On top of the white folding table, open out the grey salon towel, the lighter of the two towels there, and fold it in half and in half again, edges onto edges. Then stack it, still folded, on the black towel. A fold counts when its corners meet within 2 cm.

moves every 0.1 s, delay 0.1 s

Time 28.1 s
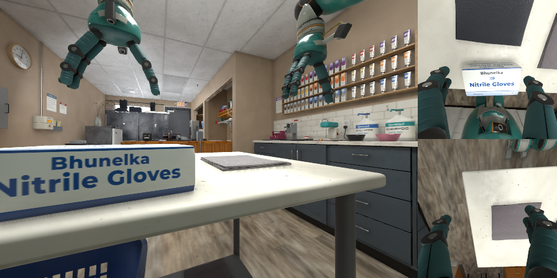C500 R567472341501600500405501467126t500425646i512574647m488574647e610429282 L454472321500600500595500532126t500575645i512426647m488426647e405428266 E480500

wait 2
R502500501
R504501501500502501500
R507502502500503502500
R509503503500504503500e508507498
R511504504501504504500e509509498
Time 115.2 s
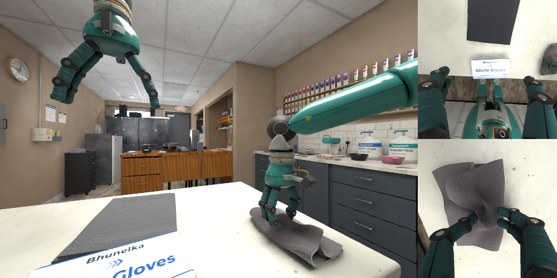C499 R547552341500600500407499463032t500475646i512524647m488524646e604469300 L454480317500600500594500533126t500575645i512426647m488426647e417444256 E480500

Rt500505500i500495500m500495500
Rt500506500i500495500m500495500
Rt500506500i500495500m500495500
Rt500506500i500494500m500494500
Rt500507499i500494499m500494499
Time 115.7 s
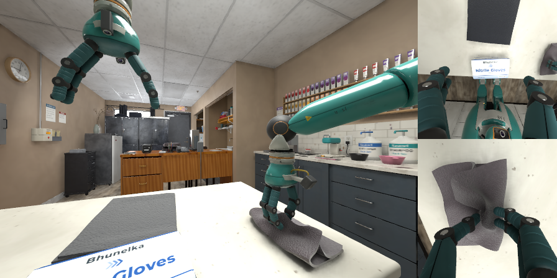C499 R547552341500600500407499463021t500480646i512518647m488519647e604469300 L454480317500600500594500533126t500575645i512426647m488426647e417444256 E480500

Rt500503499i500493499m500493499
Ri500494499m500493499
Ri500494499m500493499
Ri500494499m500493499
Ri500494500m500493499
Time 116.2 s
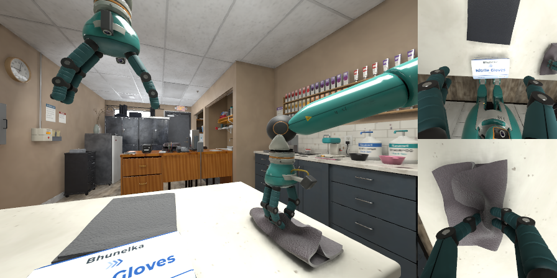C499 R547552341500600500407499463015t500482646i512513647m488514647e604469300 L454480317500600500594500533126t500575645i512426647m488426647e417444256 E480500

Ri500494500m500493499
Ri500493499m500492499
Ri500492499m500492499
Ri500492499m500491499
Rt500504499i500492499m500497498
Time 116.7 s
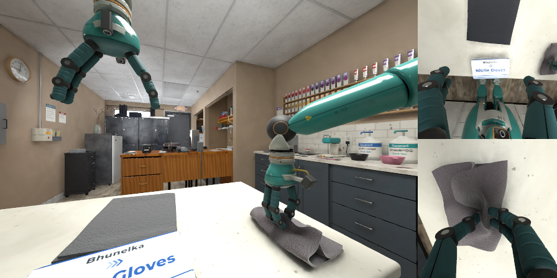C499 R547552341500600500407499463012t500480647i512509648m488510648e604469300 L454480317500600500594500533126t500575645i512426647m488426647e417444256 E480500

Rt500508497i500494497m500492497
Rt500513495i500491495m500489495
Rt500517494i500489494m500486494
hold
hold
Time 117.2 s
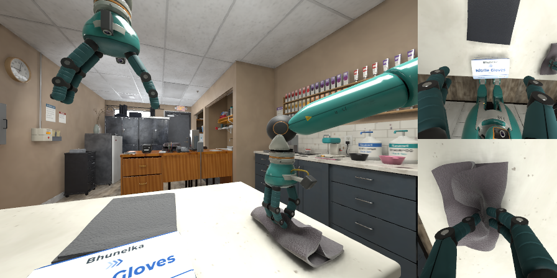C499 R547552341500600500407499463008t500481646i512505647m488508648e604469300 L454480317500600500594500533126t500575645i512426647m488426647e417444256 E480500

R500500500
hold
hold
hold
R500499500
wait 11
R500499500
hold
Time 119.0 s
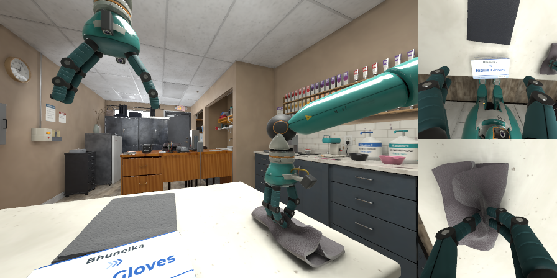C499 R547551341500600500407499463007t500482646i512506647m488507647e604469300 L454480317500600500594500533126t500575645i512426647m488426647e417444256 E480500

hold
hold
R500499500
R498494500
R496488499
R494482498
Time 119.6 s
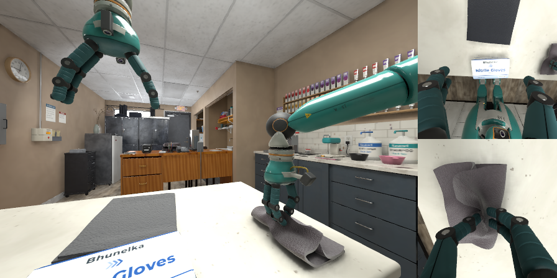C499 R546549341499600500407499463007t500482646i512505647m488507647e604468300 L454480317500600500594500533126t500575645i512426647m488426647e417444256 E480500

R492479497
R488479496
R486482496
R486486496e492491503
R488490496
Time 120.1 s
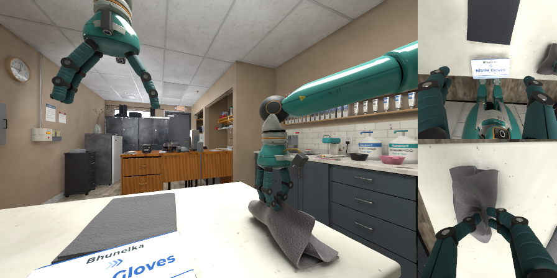C499 R541539339500600500407500463007t500482646i512505647m488507647e602464300 L454480317499600500594500533126t500575645i512426647m488426647e417444256 E480500

R490493497
R493495498
R497497499
hold
R500500500
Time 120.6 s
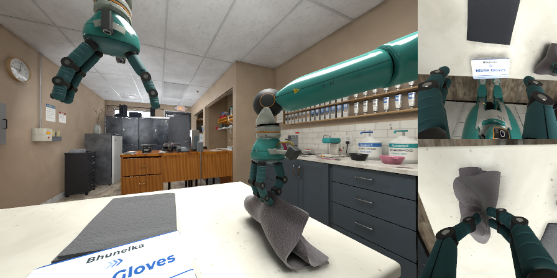C499 R537536338500600500407500463007t500482646i512505647m488507647e599462301 L454480317499600500594500533126t500575645i512426647m488426647e416444256 E480500

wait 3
R502491501
R504482501
R507473502
R510469504
R515470506
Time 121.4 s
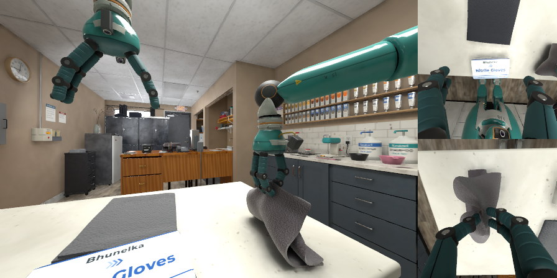C499 R539529338500600500407500463007t500482646i512505647m488507647e601459299 L454480317500600500594500533126t500575645i512426647m488426647e416444256 E480500

R518473507
R518479506
R516484506
R512489504
R508492503
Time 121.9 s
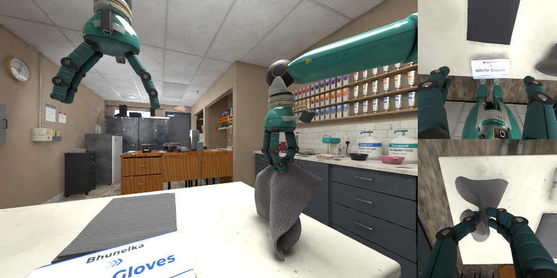C499 R547516341500600500407499463007t500482646i512505647m488507647e605456295 L454480317500600500594500533126t500575645i512426647m488426647e416444256 E480500

R505496502
R502499500500500499500
hold
hold
hold
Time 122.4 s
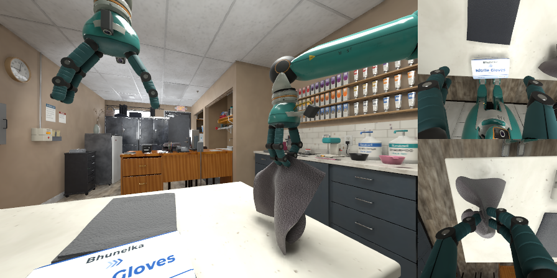C499 R550514342500600500407500463007t500482646i512505647m488507647e606455295 L454480317500600500594500533126t500575645i512426647m488426647e416444256 E480500

hold
hold
hold
hold
hold
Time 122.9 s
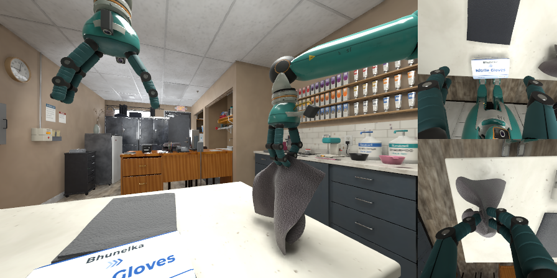C499 R550514342500600500407500463007t500482646i512505647m488507647e606455295 L454480317499600500594500533126t500575645i512426647m488426647e416444256 E480500

hold
hold
hold
hold
hold
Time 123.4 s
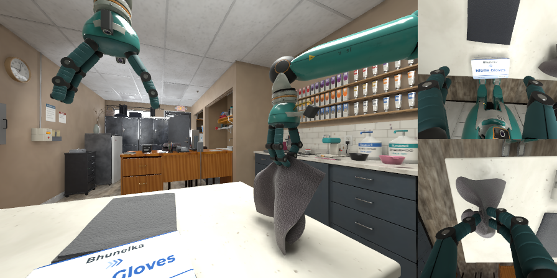C499 R550514342500600500407500463007t500482646i512505647m488507647e606455295 L454480317500600500594500533126t500575645i512426647m488426647e416444256 E480500

hold
R501500501
R509500503501500499500
R519500505502501497500
R528500507502502495500
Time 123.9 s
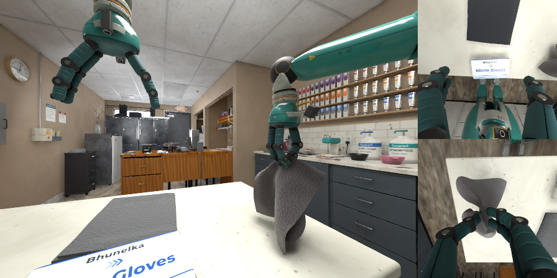C499 R551514343501600500407501463007t500482646i512505647m488507647e607455294 L454480317500600500594500533126t500575645i512426647m488426647e416444256 E480500

R531503508502502493500
R524511505503501491500
R511519501505501489500m500490496
R495526496505500487500e489502509
R483529493505500487500
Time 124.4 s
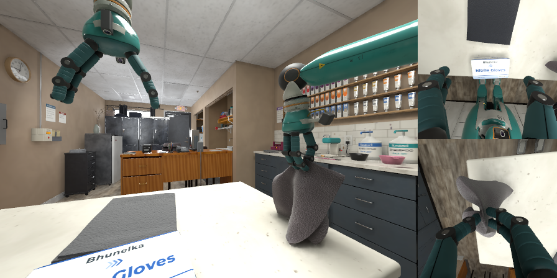C499 R564519346515599506407516466007t500481646i512505647m488506647e610456293 L454480317499600500594500533126t500575645i512426647m488426647e416444256 E480500

R476528491505500487500
R473528489505500487500
R471526489504500489500
R470525489503500491500
R470524488503500491500
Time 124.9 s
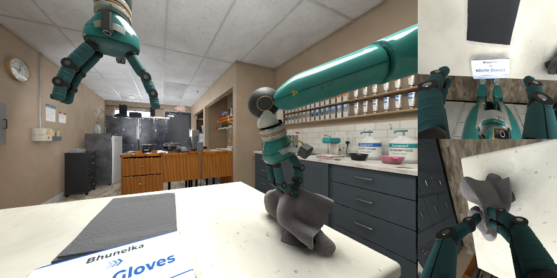C499 R552534341537592514414540468007t500481646i512505647m488506647e595460303 L454480317499600500594500533126t500575645i512426647m488426647e417444256 E480500

R470524488503500492500
R469523489503500493500
R469522488502500494500e459513510
R468520488502500495500
R468518488502500496500
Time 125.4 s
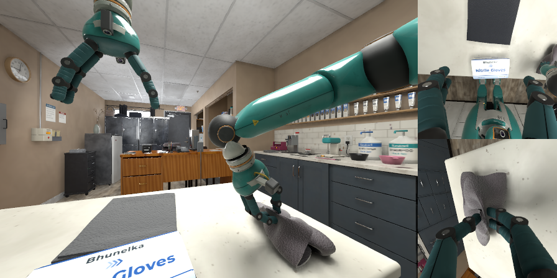C499 R536546335550584518421554471007t500481646i512505647m488506647e573468310 L454480317499600500594500533126t500575645i512426647m488426647e417444256 E480500

R473517489501500497500
R479512492
R485508494
R489506496
R494504498
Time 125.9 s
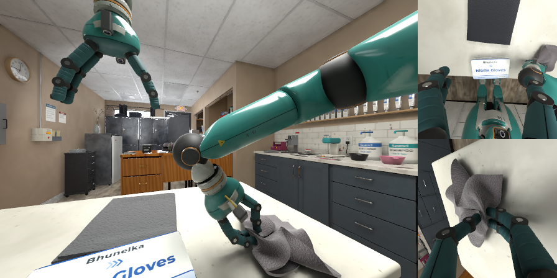C499 R523554330554581520424558472007t500481646i512505647m488505647e558475312 L454480317499600500594500533126t500575645i512426647m488426647e417444256 E480500

hold
hold
hold
R500499500t500511495i500495497m500494497
R500497500t500497499i500512501m500511501
R499497500t500481500i500529501m500525501
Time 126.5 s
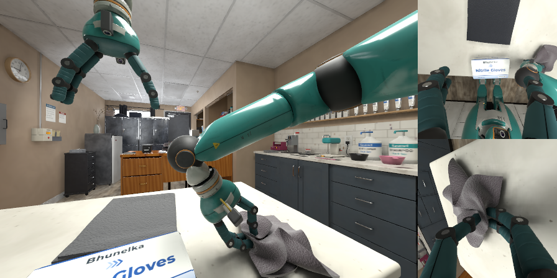C499 R521554329554581520424558472008t500481646i512505647m488506647e556476312 L454480317500600500594500533126t500575645i512426647m488426647e417444256 E480500

R499498500t500475500i500533500m500530500
R498497499t500475499i500529499m500530498
R497497499t500488499i500516498m500518498
R496498498t500497499m500509499
R494498498t500501500
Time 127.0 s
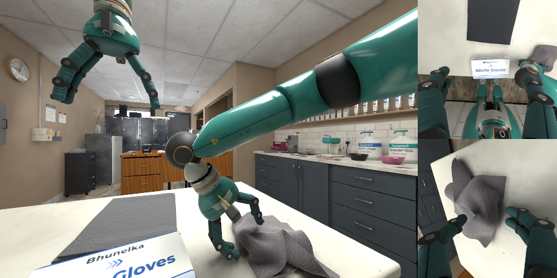C499 R520553329554582520423558472070t500455645i512541647m488542647e556475312 L454480317499600500594500533126t500575645i512426647m488426647e417444256 E480500

R493497498i500501500
R492497497
R491497496
R491494497
R495484499499500504500
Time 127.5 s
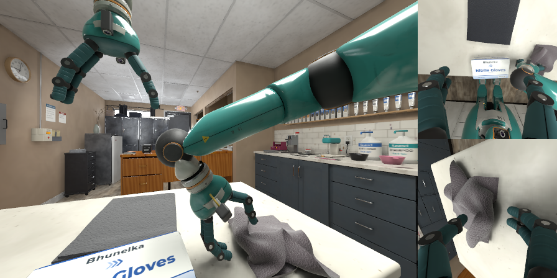C499 R516551327554582520423558472070t500456645i512543646m488543647e553475311 L454480317499600500594500533126t500575645i512426647m488426647e417444256 E480500

R500475501497500509500
R508469504495500513500
R514469506494500516500
R521474510494500517500
R527482513494500517500
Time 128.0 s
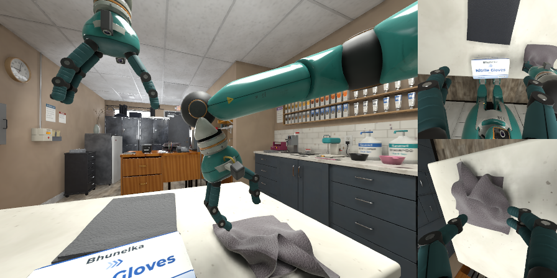C499 R519537329535593514413538468070t500456646i512543646m488543647e566467311 L454480317500600500594500533126t500575645i512426647m488426647e417444256 E480500

R531488515493500517500
R532490515493500516500
R527492513495500514500e540496484
R521494510496500511500
R515496507497500508500
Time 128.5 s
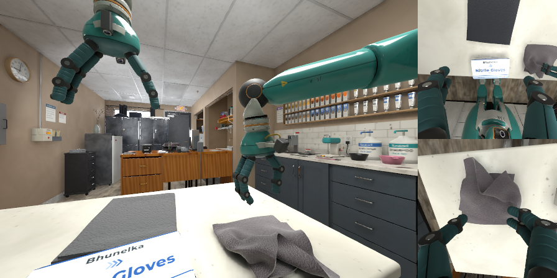C499 R533531335507600503406507465070t500456646i512543646m488543647e594464304 L454480317500600500594500533126t500575645i512426647m488426647e416444256 E480500

R511497505498500505500
R506498503499500503500
hold
hold
hold
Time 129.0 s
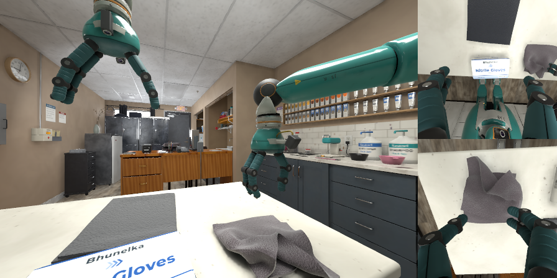C499 R537530337499600500406499465070t500456646i512543646m488543647e601463300 L454480317500600500594500533126t500575645i512426647m488426647e416444256 E480500

R507502500499503503500t500508500i500491500m500492500
R516504499498506507500t500512500i500488500m500488500
R523507498498508512500t500512500i500488500m500488500
R526508499498509514500t500508498i500494499m500494499
R528508499497509515500t500502500i500498500m500498500
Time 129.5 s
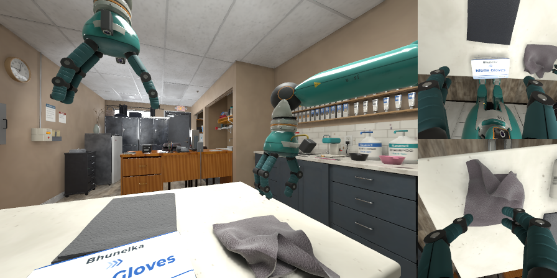C499 R544532337487599498404487475048t500467646i512532646m488532647e609464296 L454480317500600500594500533126t500575645i512426647m488426647e417444256 E480500

R528508498497510515500t500509498i500493499m500493499
R529509498497510515500t500519495i500486497m500485497
R529511498497509514500t500503500i500497500m500497500
R530518498498507510500t500493502i500505501m500504501
R531524498499504506500i500508502m500508502
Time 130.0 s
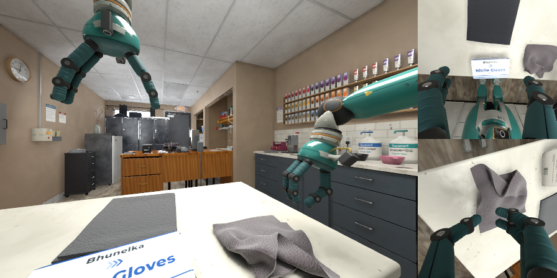C499 R558538336460592497408460493027t500479643i512523645m488523645e624465282 L454480317500600500594500533126t500575645i512426647m488426647e416444256 E480500

R527525498499502503500
R522523498
R517518499
R512513499t500499500
R506507499
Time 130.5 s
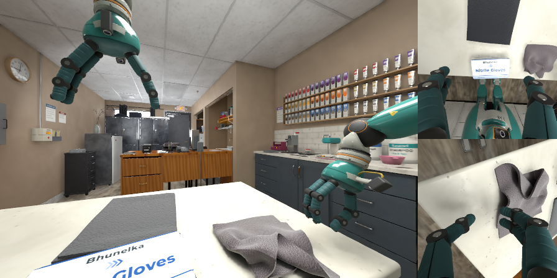C499 R570549335457590498410457496043t500470645i512530646m488529647e628466277 L454480317500600500594500533126t500575645i512426647m488426647e416444256 E480500

hold
hold
R500500500510480500500t500504500i500496500m500496500
R500500500519460501500t500504499i500497499m500497499
R500500500522454501500t500514496i500489497m500489497
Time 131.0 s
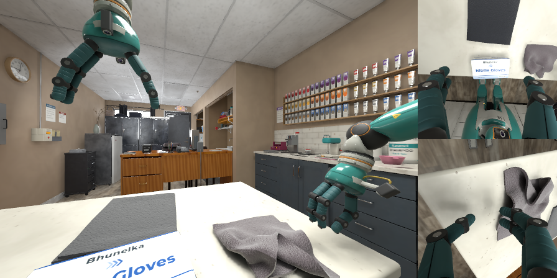C499 R572550335457590498413458474040t500471645i512528646m488528647e628467276 L454480317500600500594500533126t500575645i512426647m488426647e417444256 E480500

R499500500522454501500t500503500i500498500m500497500
R500500500522453501500t500512497i500490498m500490498e499499501
R500500500522453501500t500495503i500503502m500503502
R500500501523453501500t500495502m500503501
R500502499522453501500t500493502
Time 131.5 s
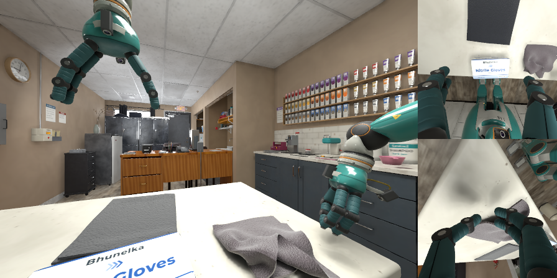C500 R571551333457590498471484406026t500479644i512522646m488521646e628468274 L454480315500600501594500533126t500575645i512426647m488426647e416444254 E480500

R500500500522453501500
R500500500523453501500
R500500500523453501500
R500500500522453501500
R500500500522453501500
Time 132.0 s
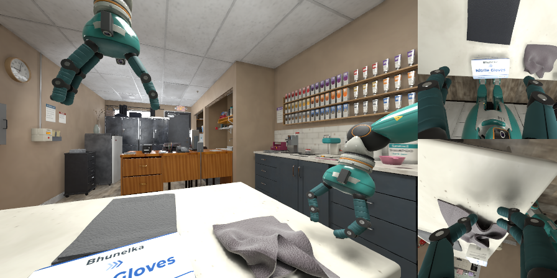C500 R571551334457590498555525420034t500474645i512525647m488524646e628469274 L454480315500600500594500533126t500575645i512426647m488426647e416445255 E480500

R500500500523453501500
R500500500523453501500e500499500
R499500500521456501500
R496501499513472502500
R492503498505490503500
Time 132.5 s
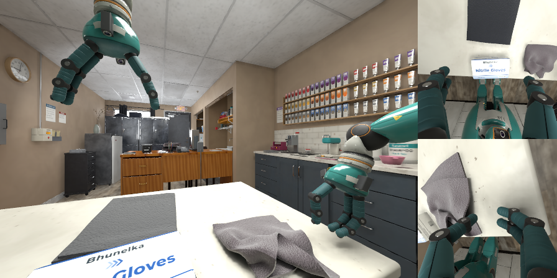C499 R571551335456590498590544500034t500474645i512525647m488524646e629470276 L454480317500600500594500533126t500575645i512426647m488426647e416445256 E480500

R487506498501499503500
R485507498500500503500
R484507498499500504500
R484507497500500504500
R484506497500500504500
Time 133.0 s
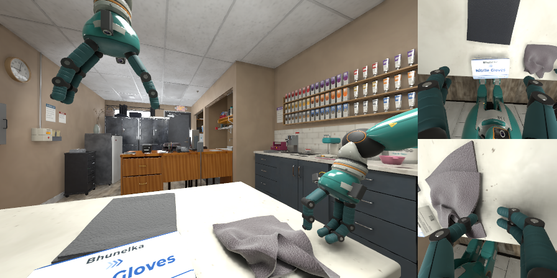C499 R564554334451587497587549504034t500474645i512525647m488524646e628472278 L454480317500600500594500533126t500575645i512426647m488426647e417444256 E480500

R483504498500500503500
R482503499
R482501499
R485500500
R488500500
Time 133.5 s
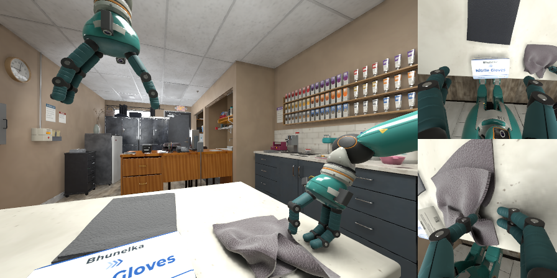C499 R554555333448585497585552504034t500474645i512525647m488524646e627476280 L454480317499600500594500533126t500575645i512426647m488426647e417444256 E480500

R491501499
R494500500
hold
R500500500
hold
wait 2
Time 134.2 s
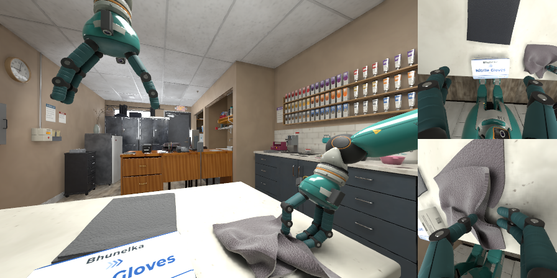C499 R551555333448585497585552504034t500474645i512525647m488524646e625477282 L454480317499600500594500533126t500575645i512426647m488426647e417444256 E480500

R498500500500500504500
R497499500500500508500
R497499500499500509500
R497499500499500508500
R496499500500500508500
